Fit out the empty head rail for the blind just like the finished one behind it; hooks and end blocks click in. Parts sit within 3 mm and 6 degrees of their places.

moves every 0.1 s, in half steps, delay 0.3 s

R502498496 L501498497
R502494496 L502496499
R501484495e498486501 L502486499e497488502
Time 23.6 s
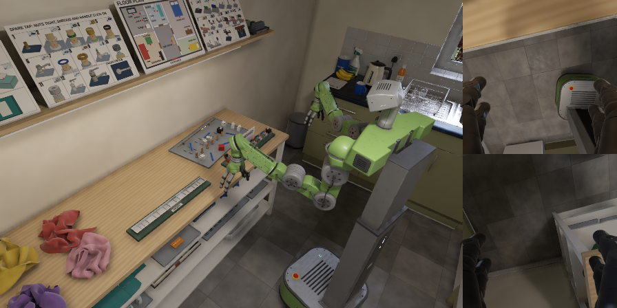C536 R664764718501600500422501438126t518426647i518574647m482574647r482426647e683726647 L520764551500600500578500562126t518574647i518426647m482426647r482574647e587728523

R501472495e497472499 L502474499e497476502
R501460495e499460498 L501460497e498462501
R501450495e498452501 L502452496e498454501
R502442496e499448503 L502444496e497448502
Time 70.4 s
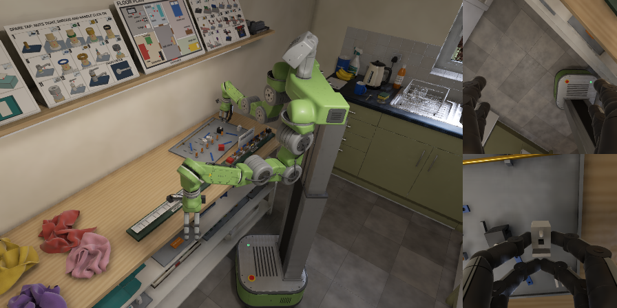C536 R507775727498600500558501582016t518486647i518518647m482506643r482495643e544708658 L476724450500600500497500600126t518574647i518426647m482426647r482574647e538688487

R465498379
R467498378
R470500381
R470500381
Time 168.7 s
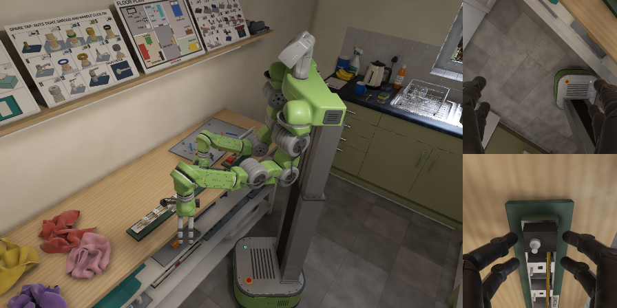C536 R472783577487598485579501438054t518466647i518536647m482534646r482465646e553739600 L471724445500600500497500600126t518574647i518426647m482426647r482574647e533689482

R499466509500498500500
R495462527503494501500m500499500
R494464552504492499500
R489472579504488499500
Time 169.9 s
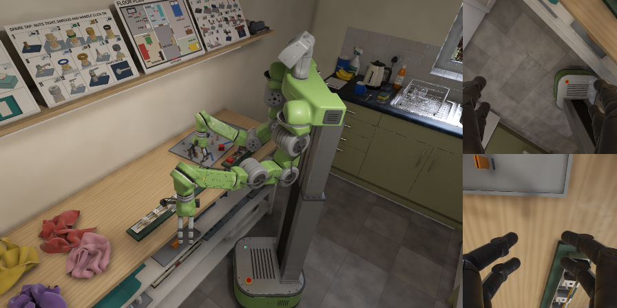C536 R468771609489599488588504453052t518466647i518534647m482534647r482466646e547733607 L471724445500600500497500600126t518574647i518426647m482426647r482574647e533689482

R551498611506488500500
R558498608506488498500
R565498604506488498500
R572498599506486498500
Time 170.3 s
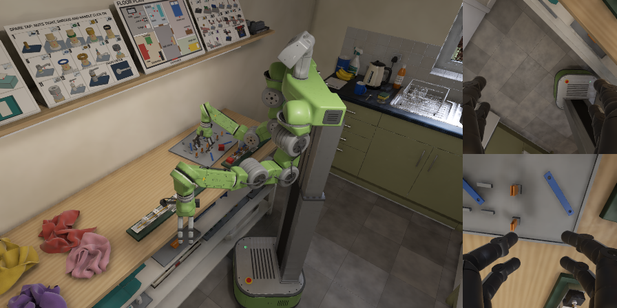C536 R474770634491599490592504462052t518466647i518534647m482534647r482466646e547731612 L471724445500600500497500600126t518574647i518426647m482426647r482574647e533689482

R578496597507486497500
R584496592507488497500
R589496588506488498500
R592494583506486498500
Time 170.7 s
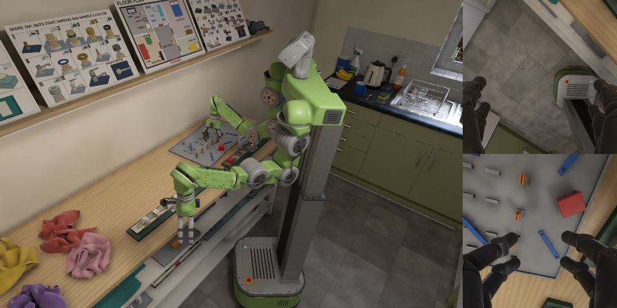C536 R487770657492599492596505471052t518466647i518534647m482534647r482466646e550728617 L471724445500600500497500600126t518574647i518426647m482426647r482574647e533689482

R592492578505484496500
R593494576505484496500
R595496575507484495500
R593494576507482495500
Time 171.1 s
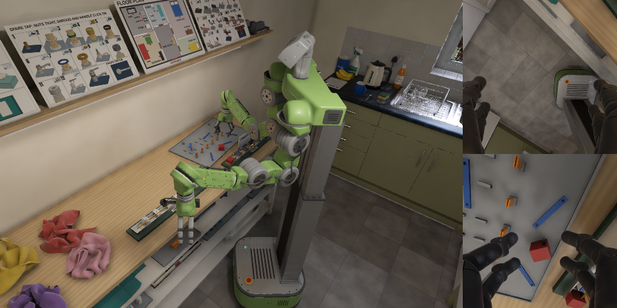C536 R507769678494600495598505482052t518466647i518534647m482534647r482466646e554725620 L471724445500600500497500600126t518574647i518426647m482426647r482574647e533689482

R587494576507482495500
R576492570506484498500
R561494558505486496500
R541496540505490496500
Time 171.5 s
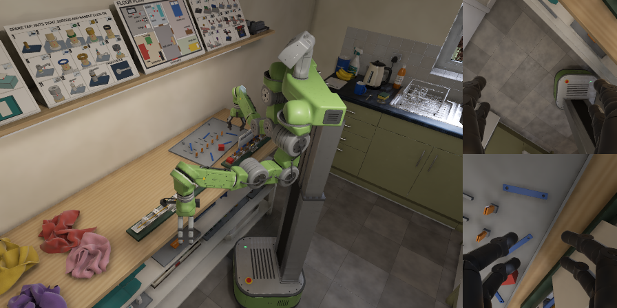C536 R527768694497600497600503495052t518466647i518534647m482534647r482466646e557722626 L471724445500600500497500600126t518574647i518426647m482426647r482574647e533689482

R526498524504494499500
R512498510
hold
hold
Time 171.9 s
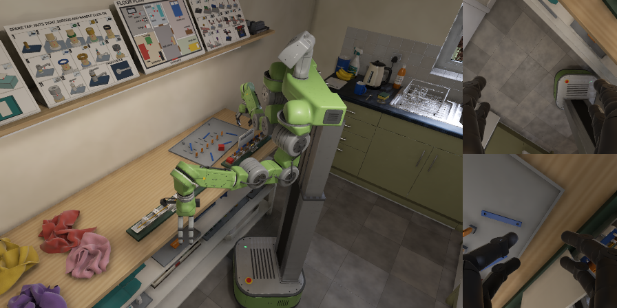C536 R540766706499600500600501504052t518466647i518534647m482534647r482466646e559719633 L471724445500600500497500600126t518574647i518426647m482426647r482574647e533689482

hold
hold
hold
R501498497
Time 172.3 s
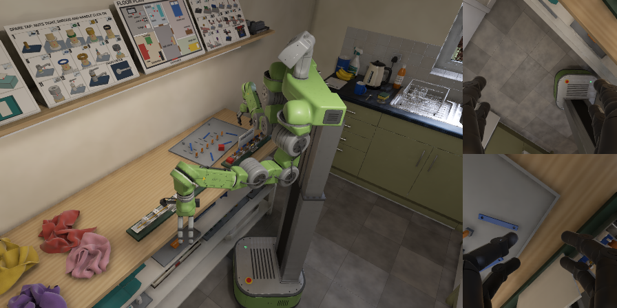C536 R542766708499600501600501506052t518466647i518534647m482534647r482466646e559719634 L471724445500600500497500600126t518574647i518426647m482426647r482574647e533689482

hold
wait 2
B502503500
B508510500
B517520500
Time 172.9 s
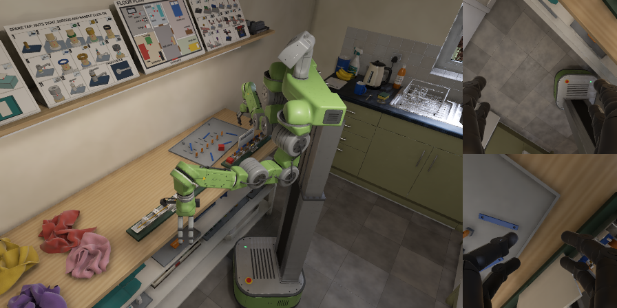C536 R542766708499600501600501506052t518466647i518534647m482534647r482466646e559719634 L471724445500600500497500600126t518574647i518426647m482426647r482574647e533689482

B525529500
R493494488 B532537500
B537543500
B541548500
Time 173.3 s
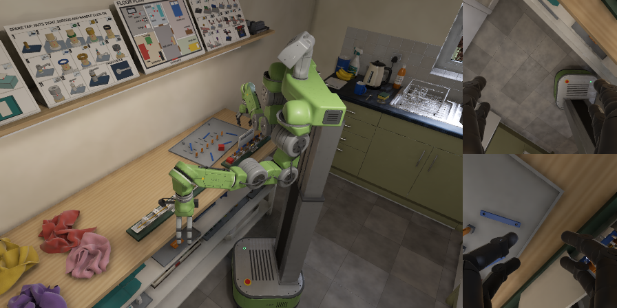C536 R540767706498600500600502506052t518466647i518534647m482534647r482466646e556719630 L470723444499600499497501600126t518574647i518426647m482426647r482574647e529689478

B541549500
B541548500
B538544501
B534540501
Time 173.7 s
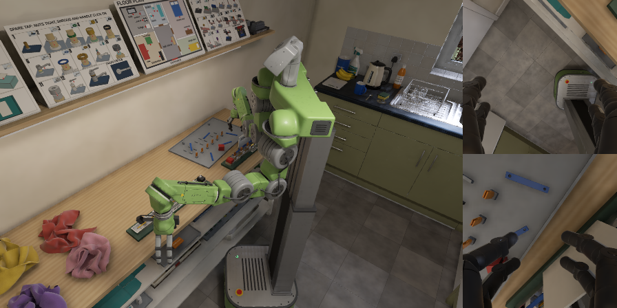C536 R523766685499600501600501506052t518466647i518534647m482534647r482466646e541719611 L453724422500600500497500600126t518574647i518426647m482426647r482574647e514689459

B528533500
B522525500
B513515500
B505506500
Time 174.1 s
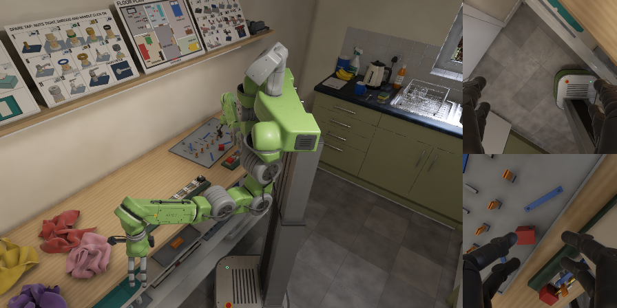C536 R507766665499600501600501506052t518466647i518534647m482534647r482466646e525719591 L437724402500600500497500600126t518574647i518426647m482426647r482574647e499689440

hold
hold
hold
hold
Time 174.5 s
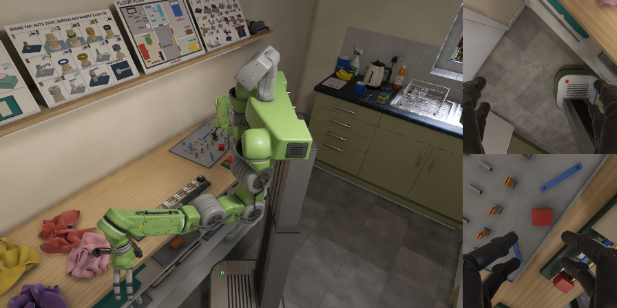C536 R501766657499600501600501506052t518466647i518534647m482534647r482466646e519719584 L430724394500600500497500600126t518574647i518426647m482426647r482574647e493688432

hold
hold
hold
hold
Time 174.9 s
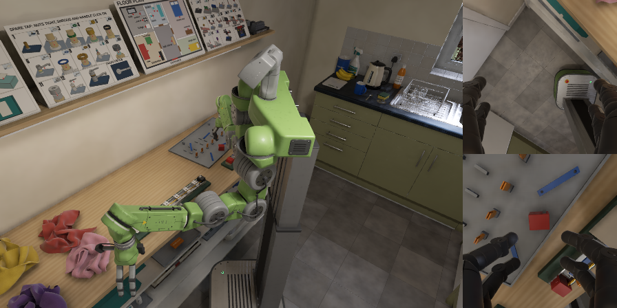C536 R502767659499600501600501506052t518466647i518534647m482534647r482466646e519719584 L432723396500600500497500600126t518574647i518426647m482426647r482574647e493689432

hold
R503500501 E497500
E479500
E451500
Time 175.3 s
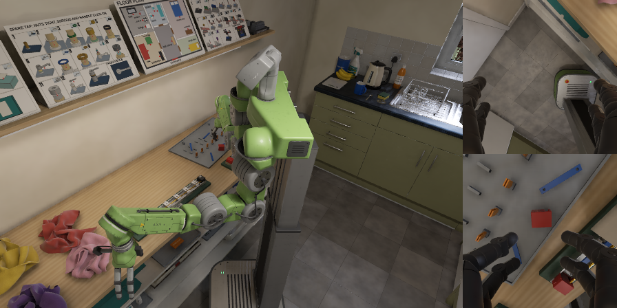C536 R501766658499600501600501506052t518466647i518534647m482534647r482466646e519719584 L431724395500600500497500600126t518574647i518426647m482426647r482574647e493689432

E426500
E420500
E437500
hold
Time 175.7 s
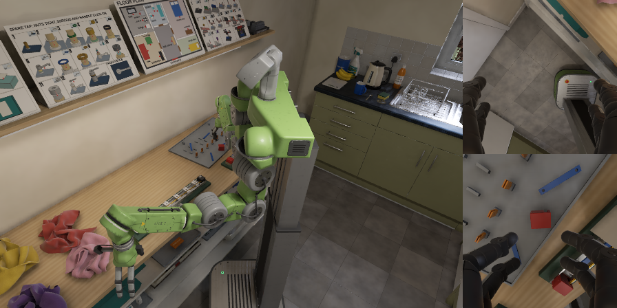C536 R501766658499600501600501506052t518466647i518534647m482534647r482466646e519719584 L431724395500600500497500600126t518574647i518426647m482426647r482574647e493689432

hold
hold
hold
hold
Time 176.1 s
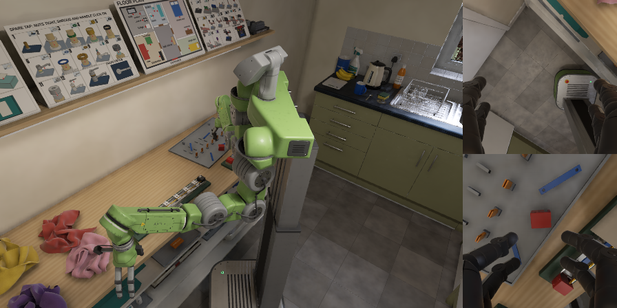C536 R501766658499600501600501506052t518466647i518534647m482534647r482466646e519719584 L431724395500600500497500600126t518574647i518426647m482426647r482574647e493689432

hold
R503500500
R501512501
R501526501
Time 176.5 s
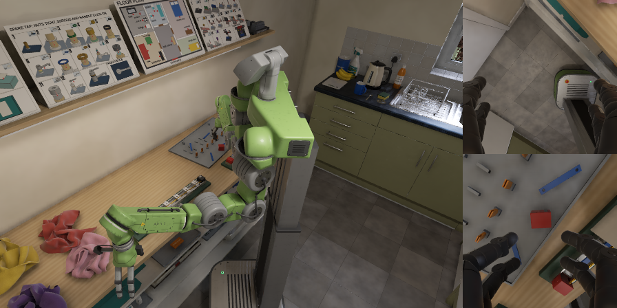C536 R501766658499600501600501506052t518466647i518534647m482534647r482466646e519719584 L431724395500600500497500600126t518574647i518426647m482426647r482574647e493689432

R501536501
R503542503
R504538502
R504526502
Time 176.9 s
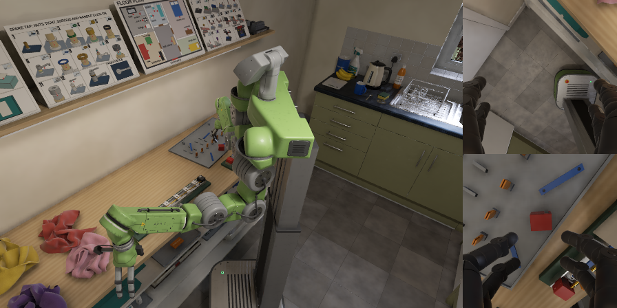C536 R501770658499600501600501506052t518466647i518534647m482534647r482466646e519720584 L431724395500600500497500600126t518574647i518426647m482426647r482574647e493689432

R503514500
hold
hold
hold
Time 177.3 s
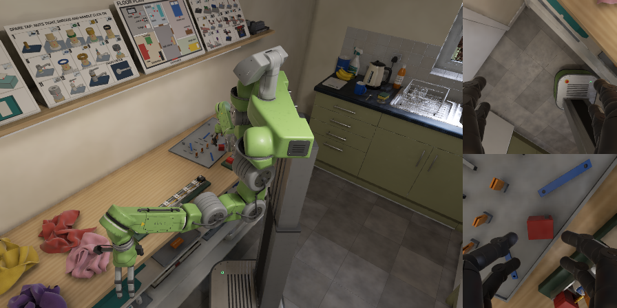C536 R501777659499600500600501506052t518466647i518534647m482534647r482466646e519723584 L431724395500600500497500600126t518574647i518426647m482426647r482574647e493689432

hold
R503506500500498500500
R503516500
R504528499500496500500
R504534499
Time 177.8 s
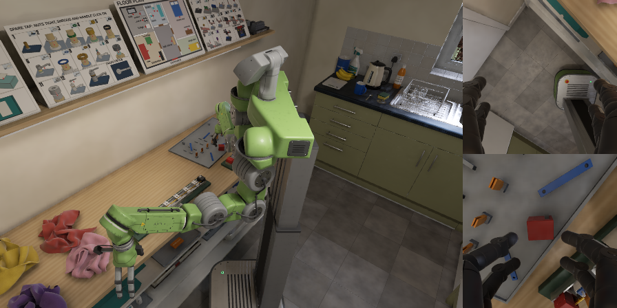C536 R501778659499600501600501506052t518466647i518534647m482534647r482466646e519724584 L431724395500600500497500600126t518574647i518426647m482426647r482574647e493689432

R503530497
R501520499
hold
hold
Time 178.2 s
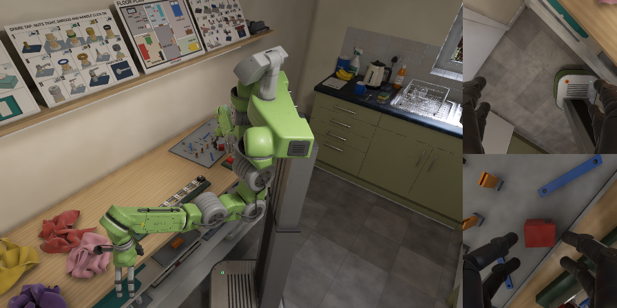C536 R502783659499600500600501508052t518466647i518534647m482534647r482466646e519725583 L431724395500600500497500600126t518574647i518426647m482426647r482574647e493689432

hold
Rt500506500i500494500m500494500r500505500
Rt500512500i500488500m500489500r500511500
Rt500513500i500488500m500488500r500512500
Rt500506500i500489500m500489500r500512500
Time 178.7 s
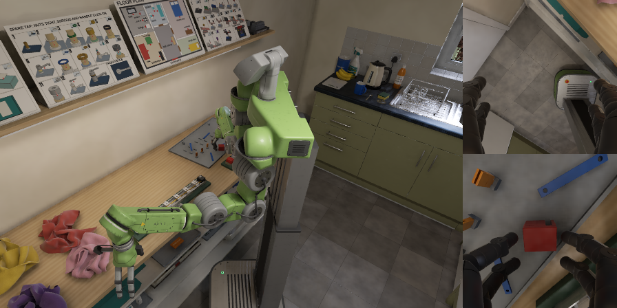C536 R502786659499600501600501508052t518466647i518534647m482534647r482466646e519726583 L431724395500600500497500600126t518574647i518426647m482426647r482574647e493689432

Rt500500499i500500499m500495500r500505500
Rt500503499i500496499m500499500r500501500
Rt500515495i500482494m500486495r500514495
Rt500526490i500467486m500472486r500528487
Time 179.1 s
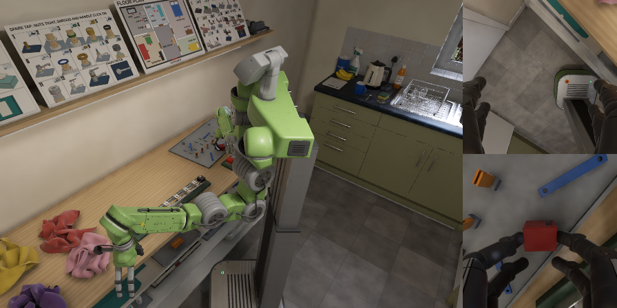C536 R502786659499600501600501508035t518476648i518526648m482523647r482477647e519726583 L431724395500600500497500600126t518574647i518426647m482426647r482574647e493689432

Rt500532485i500456477m500463478r500537479
Rt500529487i500459479m500476486r500524486
Rt500526489i500462482m500484492r500515492
Rt500524491i500465485m500488495r500512495
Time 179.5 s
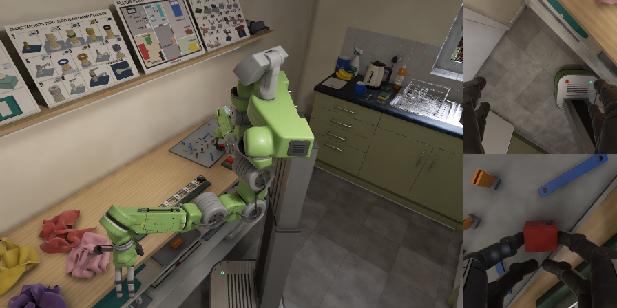C536 R502786659499600501600501508032t518478646i518526647m482506640r482494641e519726583 L431724395500600500497500600126t518574647i518426647m482426647r482574647e493689432

Rt500522492i500467487m500489496r500510496
Rt500520493i500469488m500491497r500509497
Rt500519493i500471489m500493497r500507497
R503496500t500516494i500475491m500496498r500504498
R503488500t500515495i500477493m500498499r500502499
R501478499t500514495i500478493m500499499r500501499
R500466497t500514496i500479494m500499500r500501500
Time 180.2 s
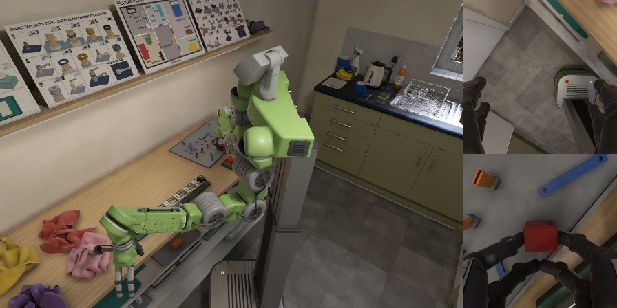C536 R502786659499600501600501508032t518478647i518525647m482505641r482494642e519726583 L431724395500600500497500600126t518574647i518426647m482426647r482574647e493689432

R492458488t500513496m500499500
R477456472500504500500i500479494m500499500r500501500
R458464454500508500500i500480494m500500499r500500499
R439476437499510501500t500513496i500481494m500501500r500499500
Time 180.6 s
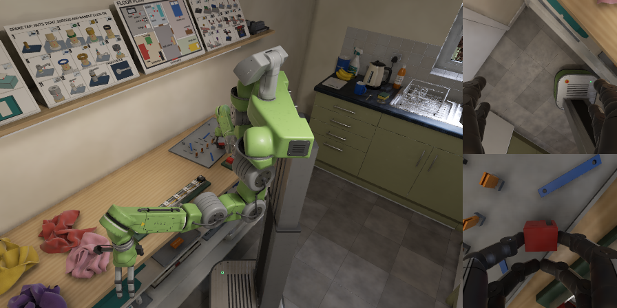C536 R502782659499600501600501508032t518477647i518526647m482506642r482493642e519725583 L431724395500600500497500600126t518574647i518426647m482426647r482574647e493689432

R425488425497512500500t500512496i500482494
R417494419497514500500
R413498417499514501500t500513496i500480494r500501500
R412498416499514501500m500499500
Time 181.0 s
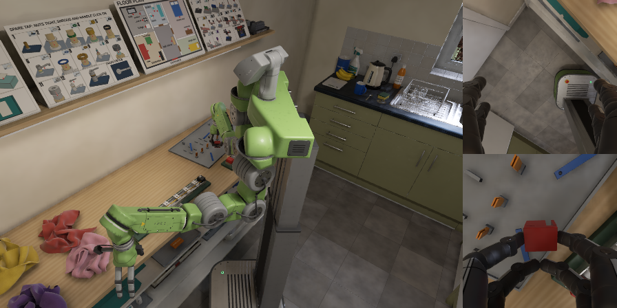C536 R495775652499600502600501505032t518477647i518526647m482507642r482492642e518724577 L431724395500600500497500600126t518574647i518426647m482426647r482574647e493689432

R412498416499514501500
R410500417499512501500
R413500414499512501500
R417498410499512501500
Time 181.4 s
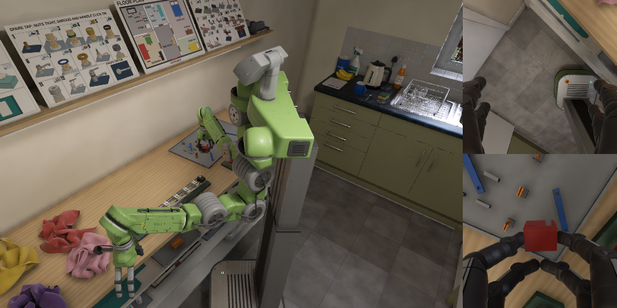C536 R474773632499600501600501493032t518477647i518526647m482507642r482492642e516726568 L431724395500600500497500600126t518574647i518426647m482426647r482574647e493689432

R422496406499512501500t500512496i500482494m500501500r500499500
R426494399499510501500
R435496394499510501500
R442496390499510501500
